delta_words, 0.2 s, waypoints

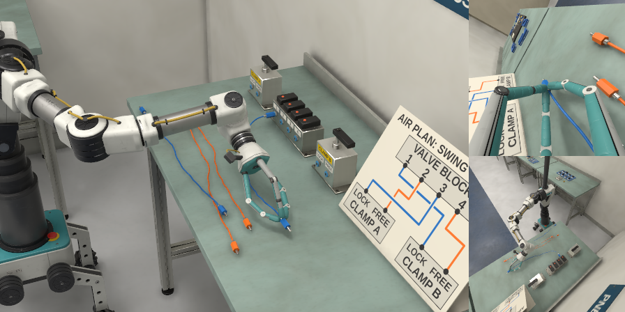R 100 1016 1260, 40 45 -80, -21 89 40, 3, tips 0 -5 198, 9 3 199, -8 2 199. Base. Camera 1947, -1 56 83, 100 1 0

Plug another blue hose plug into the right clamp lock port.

R right 2 up 16 away 21 tipnear 1 ccw 9 tipright 1 close 3t500502500i493497497m508497497 B500500500
